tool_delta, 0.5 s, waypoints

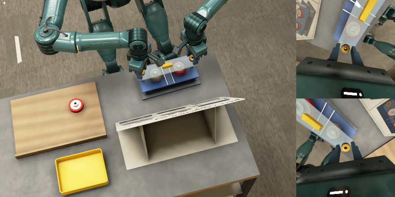R -85 1416 858, 0 100 0, -34 0 -94, 34. L 106 1416 915, 0 100 0, -49 0 87, 35. Base. Camera 1533, -4 88 46, 100 4 0

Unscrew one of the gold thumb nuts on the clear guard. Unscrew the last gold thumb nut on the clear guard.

R499500500500500591500 L500499501500500590500 B500500500
